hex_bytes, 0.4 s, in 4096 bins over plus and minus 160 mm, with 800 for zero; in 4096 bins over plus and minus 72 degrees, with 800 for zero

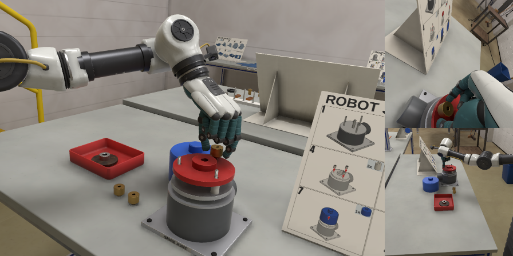R 65 234 557, 0 100 0, 80 0 -60, 18, tips 15 24 125, 15 70 126, 7 44 70, -10 41 62, -21 40 57. Base. Camera 387, 3 33 94, 100 -8 0

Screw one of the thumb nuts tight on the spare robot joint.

7F380080D806801563CD27FB7F37FC8008008008017FE8128017FE81D800800800800800800
